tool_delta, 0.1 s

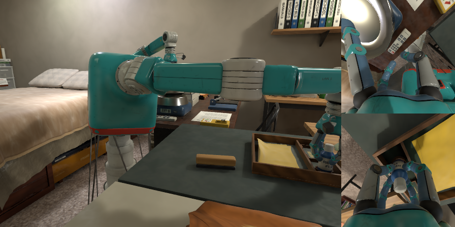R 442 254 548, -2 100 3, 6 -3 100, 28, tips 0 -18 124, 21 0 123, 0 23 123, -20 0 122. L -3 69 1272, 0 100 0, 92 0 -40, 18, tips 0 16 123, 94 0 110, 0 -16 123, -93 0 111. Base. Camera 1095, 0 23 97, 100 0 0

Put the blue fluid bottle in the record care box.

R500499501500500500485t501507498i487503496m503481492r506503498 L500500500500500500501t500500500i503500498m500500500r497500497 B500500500
